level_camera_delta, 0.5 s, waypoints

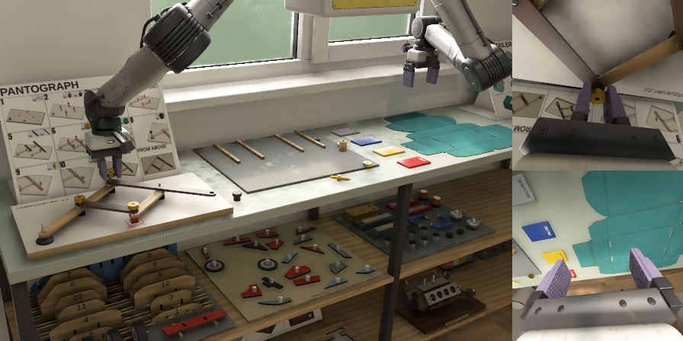R 549 411 1808, 0 100 0, 87 0 50, 94. L -345 525 1255, 0 100 0, -87 0 -50, 23. Base. Camera 600, 1 38 93, 100 -2 0

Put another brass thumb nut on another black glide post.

R500500500 L500507501500500500477 B500500500
